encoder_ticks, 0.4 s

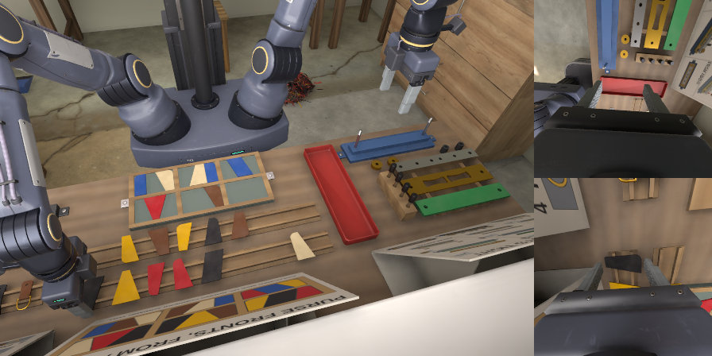R joints 12 38 4 85 -27 56 -85, 525 -311 19, 0 0 -100, -100 0 0, 75. L joints 17 -4 1 96 -19 82 -105, 339 390 232, 0 0 -100, 100 0 0, 75. Torso joints 380. Camera 847 -46 674, -61 18 -77, 26 97 2
2190,2480,2090,3014,1746,2690,1081,75,2245,2005,2056,3141,1828,2984,854,75,380

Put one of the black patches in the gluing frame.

2192,2485,2088,3019,1744,2678,1084,75,2245,2005,2056,3141,1828,2984,854,75,380
